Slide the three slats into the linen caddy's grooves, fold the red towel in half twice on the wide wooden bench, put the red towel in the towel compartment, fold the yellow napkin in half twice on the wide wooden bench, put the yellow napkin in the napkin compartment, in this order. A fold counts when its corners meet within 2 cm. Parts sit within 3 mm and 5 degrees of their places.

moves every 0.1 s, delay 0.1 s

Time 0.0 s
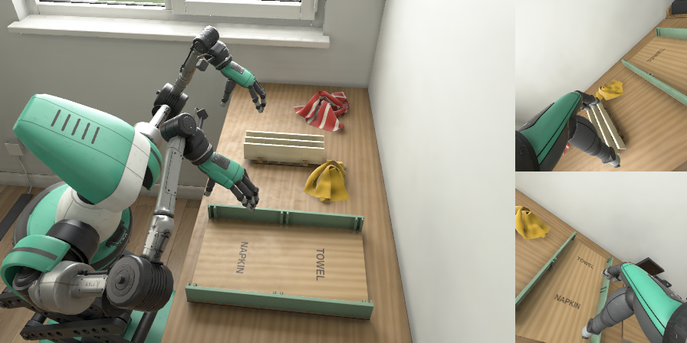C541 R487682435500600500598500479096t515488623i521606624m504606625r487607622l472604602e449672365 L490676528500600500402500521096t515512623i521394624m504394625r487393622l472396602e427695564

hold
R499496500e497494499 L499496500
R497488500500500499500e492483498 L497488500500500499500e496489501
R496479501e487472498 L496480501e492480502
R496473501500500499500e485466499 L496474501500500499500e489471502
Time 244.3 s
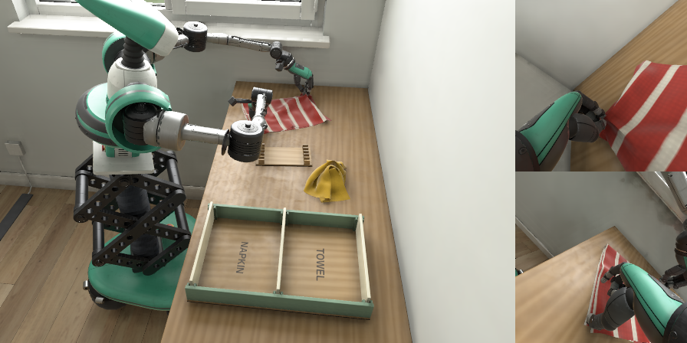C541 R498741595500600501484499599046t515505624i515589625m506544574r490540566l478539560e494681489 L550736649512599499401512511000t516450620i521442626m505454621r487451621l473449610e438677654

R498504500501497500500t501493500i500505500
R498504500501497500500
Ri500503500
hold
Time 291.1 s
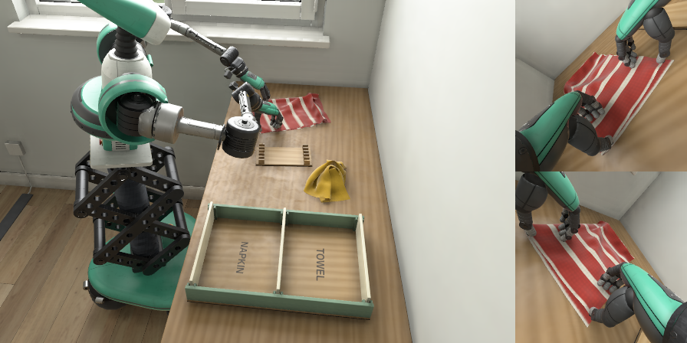C541 R510740592503600502582496557044t514517624i521576625m504576625r488577622l472579609e490680492 L499740633502600500402502518044t515483624i521424625m504424625r487423621l473421609e401666671

R500506499
Rt502500500
hold
Lt501500500
hold
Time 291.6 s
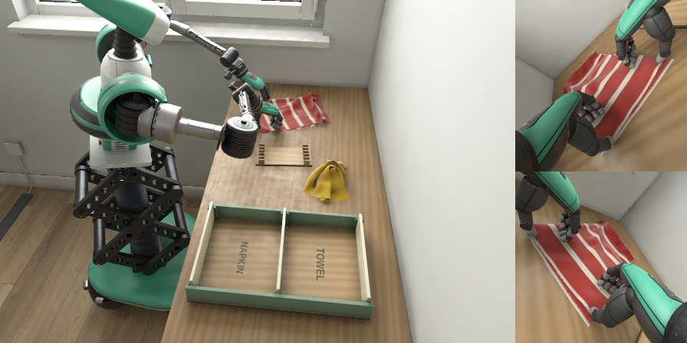C541 R510740592503600502582496557043t514518624i521576625m504576625r488577622l472579609e490680492 L499740633502600500402502518044t514483624i521424625m504424625r487423621l473421609e401666671

hold
R501505500499500500500t502499501 Lt502500501
Rt502502501i500498500m500498500r500498500l500498500 Lt501498501i500502500m500502500r500502500l500502500
R500505500t501506500i500497500r500494500l500494500 Lt501492500i500504500r500505500l500505500
R498506499500501500500t502516497i500492499m500496499 L499505500t502481497i500509499m500505499r500506500l500506500
R498506499t503528493i500486497m500492498r500495500l500495500 L498505499t503469491i499515497m500508498r500505500l500505500
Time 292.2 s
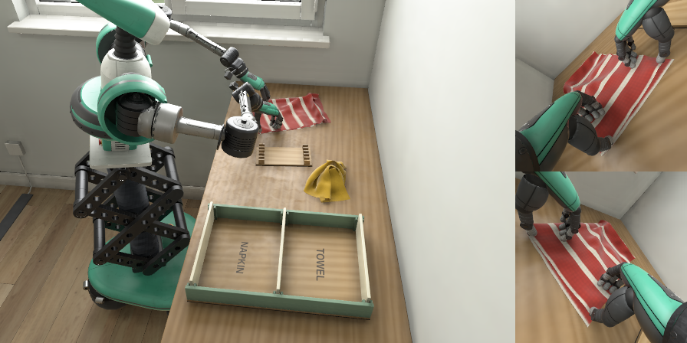C541 R509740592502600501582498557037t514521624i521573625m504574625r488572622l472574609e490680492 L498740633502600500402502518036t514478624i521428625m504426625r487427621l473425609e401666671

R499505500500500500500t504535488i499482495m501489497r500496500l500497500 Lt504465487i499518495m500511497r500504500l500504500
R499504500t503525491m501490498r500496500l500496500 L499503500t503478491m500509498r500505500l500505500
R497502499t501510497i500492499m500492500r500494500l500494500 L497502500t501494499i500507499m500506500r500506500l500506500
Rt500502500i500495499r500494500l500494500 L496501500500500501500t498525510i501491504m500497504r500501500l500501500
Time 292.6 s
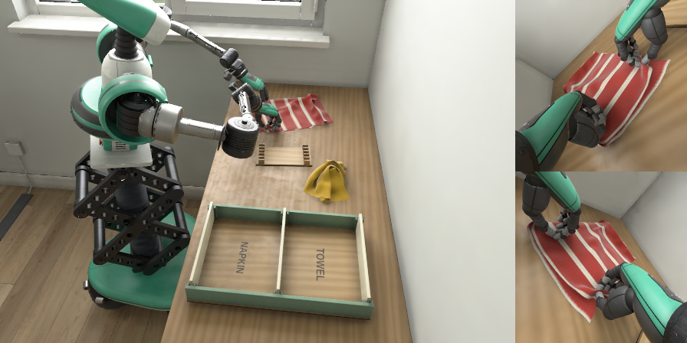C541 R509741592502600501582497557002t517546617i520561622m505566623r488568622l472570609e490680492 L498741633503600500402503518000t517449615i520441622m504436622r487432621l473430609e400666672

R497502498t500501501i500495500r500495500l501494500 L496501500t498522509i501492504m500497503r500501500l500501500
Rt499499502m500496500r500495500l501495500 L497502500i501494503m499498502
R498503499 L497503500t499505502i500499501m499501501r500503500l500503500
R498503499m500496500r500496500l500497500 L497504500t500501501m499500500r500506500l500506500
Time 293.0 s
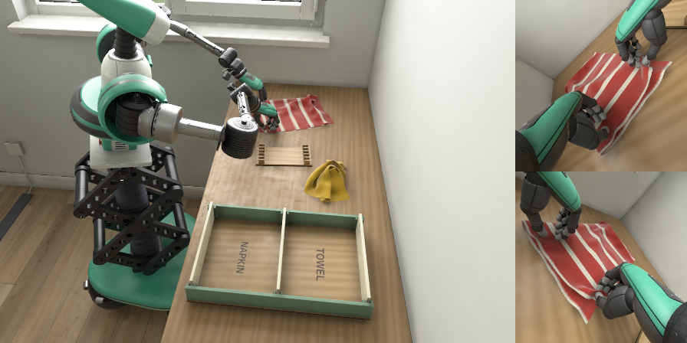C541 R508741592503600501582497557002t517544620i521559624m504563624r488561622l473563609e490680492 L497741633502600500402502518015t515466623i521437625m504434625r487434621l473432609e399666672

R497503499t500503499i500495499m500495499 L497504500t501494499i500503499m500502499
R497503498t501507497i500493498m500495499r500498500l500498500 L496504500t502485495i500508497m501505498r500504500l500504500
R497503498t501511496i500491498m500494499l500498500e500497500 L496504500t503477490i499513495m501507497
R497503498t502518492i500487496m501492498r500499500 L497503500t504471485i499517494m500509497
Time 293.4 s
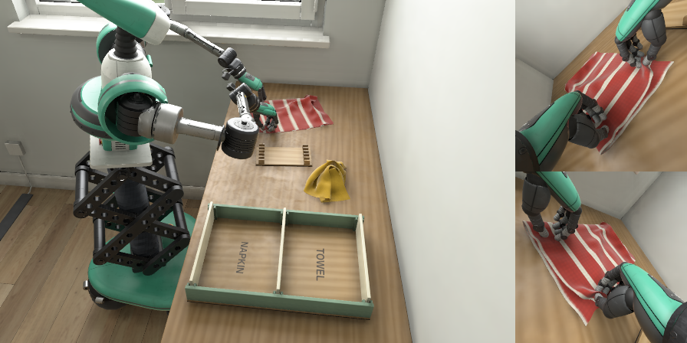C541 R507741591503600501582497557001t516544621i521558624m504561624r488558622l473560609e490680492 L496741632502600500402502518000t516453619i521443623m504439623r487440621l472438609e399666672

Rt503522488i499485494m501491497r500498500 L497502500i499514495m500507498r500501500l500501500
R497504498t503525486i499482493m501489496r500497500l500498500 L497502500t504481489i500516494m500505499l500501500
R496503499t503526485i498482492 L497503500t504485491m500504499r500503500l500502500
R497503499t503527484i499481492m500489496l500498500 L497503500t499513507i500500501m500499503r500505500l500505500
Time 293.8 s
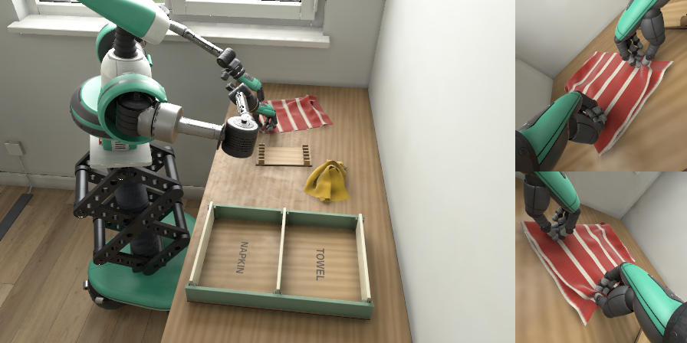C541 R506741591503600502582497557000t517544621i521558624m505559624r488555622l472558609e490679491 L495741632502600500402502518000t516447617i522443624m504444622r487441621l472439609e398666672

R497503499t503528484i499480492m500489496r500499500l500498500 Lt499512507i499500502m500499503r500505500l500506500
Rr500499500 L498503500t499510506m500500502r500505500l500506500
Rt503529483i497479491m500489496r500498500l500498500 Lt500502503i499502501m500503501r500505500l500506500
R500504499t503530483m500488496 Lt500498501i499504500m500504500r500505500l500506500
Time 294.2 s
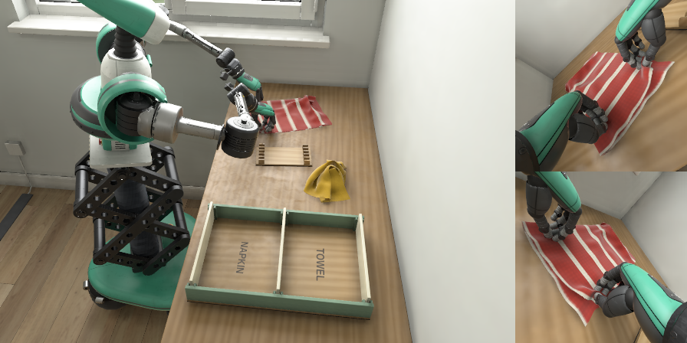C541 R506741591503600502582497557000t518544621i524558625m504558625r488555622l472556609e490679491 L495740632502600500402502518000t515458624i521443625m504444625r487447622l472446610e398666672

Rm501488495r500497500l500498500 Lt500496500i500505500m500504500r500505500
R500501500500500500500t502532482i490483492m501487494r501494497 L501500501500500500500t501496500i500506500m500505500r500504500
Rm501487494r501494497 Li500503500
Ri491482492l500499500 L500501500i500500499m500505500
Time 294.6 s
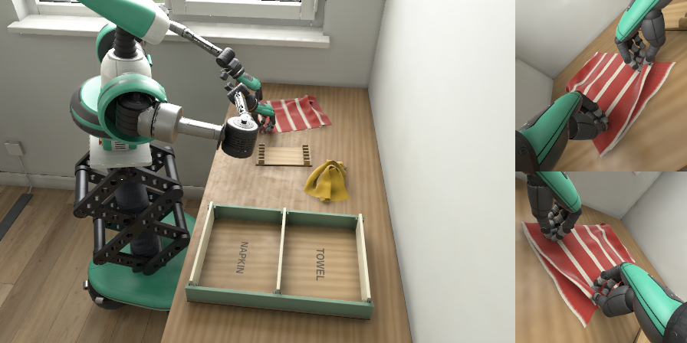C541 R506740591503600502582496557000t518544622i528556625m504559625r488551621l472554609e490679491 L495740632503600499402503519000t515456625i521447626m504448626r487453622l472451610e398666672

Ri493479491m501486494 Lt501490497i499509497m500504499
Lt502477491i499515494m501507497
Rt504532481l500499500 Lt505464482i498521490m501510494
Ri497478490 Lt507457474i496525487m501512493
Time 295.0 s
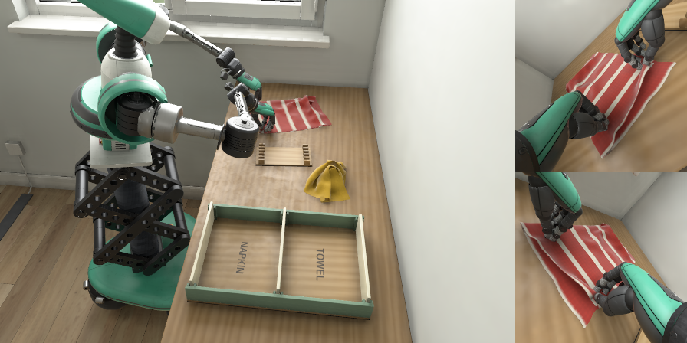C541 R506740591503600502582496557000t515544622i522556626m505559626r488548619l472553609e490679491 L495740632503600500402503519000t514451624i523452625m504452625r487453622l472451610e398666672

Ri497477489m500485493 Lt507461476i494522488
Rt506532481i498477489 Li496522488
hold
hold
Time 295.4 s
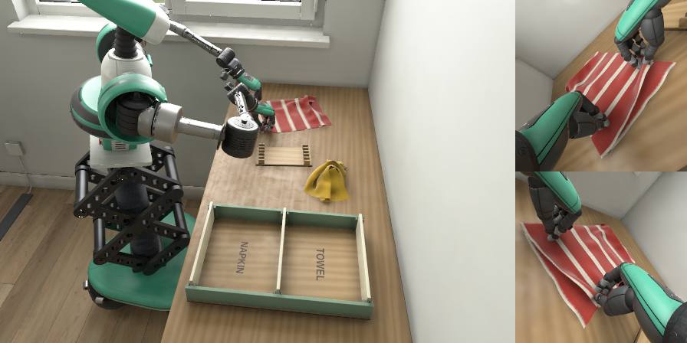C541 R506740591503600502582497557000t514544622i522556626m504558626r488548619l472552609e490679491 L495740632503600500402503518000t513450623i522453625m504451625r487453622l472451610e398666672

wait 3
R500500500
R500499500
R499497499499501501500l500499500
R498496499499501502500
R496497499
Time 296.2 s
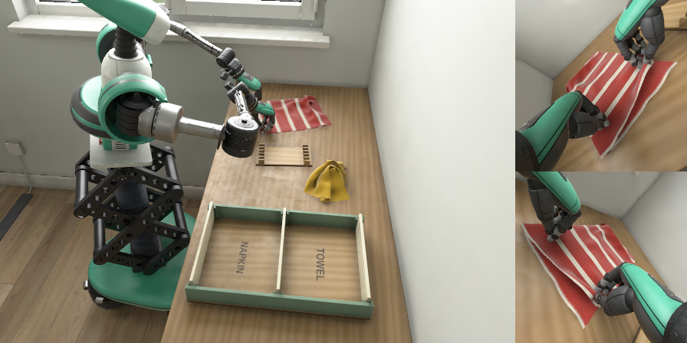C541 R505739591501600501583499556000t514544622i522557626m504558626r488548619l472552609e490679492 L495740632502600500402503519000t513450623i522453625m504451625r487453622l472451610e398666672

R494498499
R494499499
R494500499
R495500499
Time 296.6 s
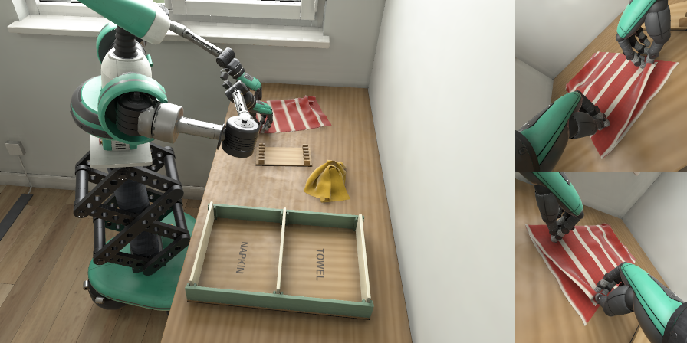C541 R503739591501600501583499556000t514544622i522557626m504558626r488548619l472551609e490679491 L495740632503600500402503518000t513450623i522453625m504451625r487453622l472451610e398666672

R497500499
R498500500
R499500500
hold
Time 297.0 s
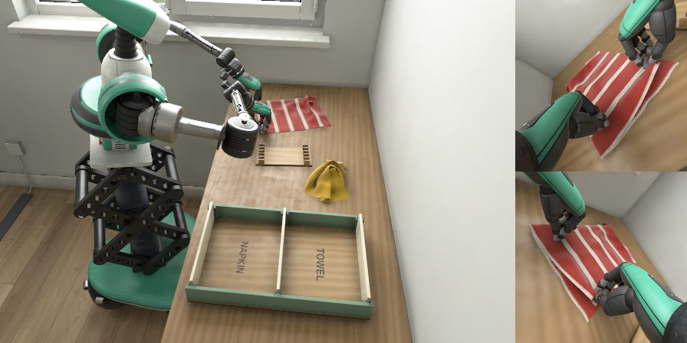C541 R502739590501600501583499556000t514544622i522557626m504558626r488548619l472551609e490679491 L495740632502600500402503518000t513450623i522453625m504451625r487453622l472451610e398666672

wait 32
R500501500
R500502500500501500500
R500504500
R500504500501502499500
R500504500
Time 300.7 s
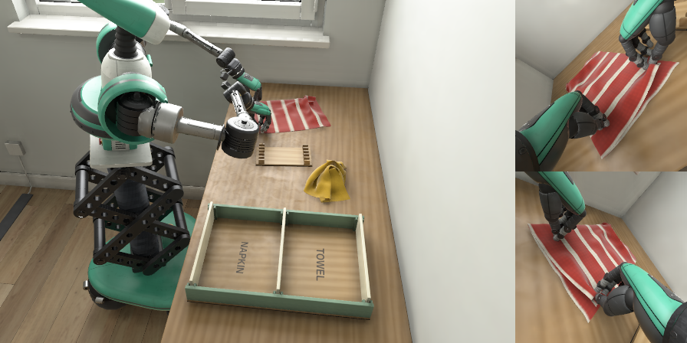C541 R502740591502600501584498554000t514544622i522556626m504558626r488548619l472551609e490680492 L495740632503600500402503518000t513450623i522453625m504451625r487453622l472451610e398666672

R500504500500501500500
R499504499t505524488i498482492m501489495r500502501l500502500
R497504498500501500500t502506498i499493497m501495498r499507502l500505500
R497504497500502500500t501490502i500503499m500502499r499513502l500508500
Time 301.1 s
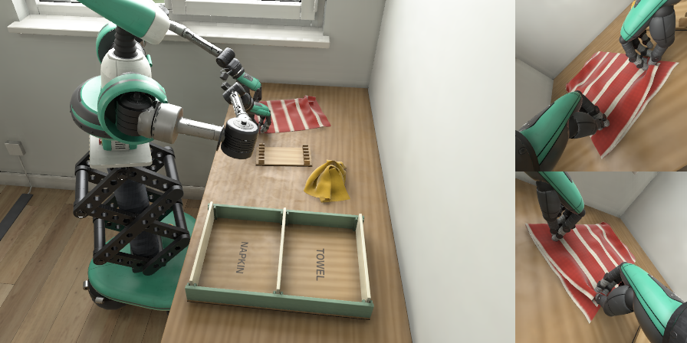C541 R502740591503600502584497554000t514544622i521557626m504558626r488549620l472552609e490681491 L495740632503600500402503519000t513450623i522453625m504451625r487453622l472451610e398666672

R496504497499502501500i500501500m500500499r499509502
R496503498t501485502i500507500m500507500r500510501l500508500
R497502499500501501500i500505501m500504501r500503500
R497503499t501483502i500511500m500510501r500507500l500508500
